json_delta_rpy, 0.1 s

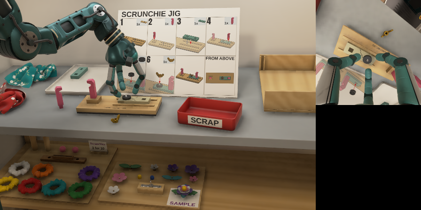R 454 -195 71, 0 0 -100, -10 99 0, 44, tips 0 -30 153, 26 15 152, -26 15 152. Camera -575 -635 541, 86 28 -43, 28 -96 -6

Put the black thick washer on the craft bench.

{"arm": {"position": {"x": 2.0, "y": 0.6, "z": -4.6}, "grip": 0.30}}
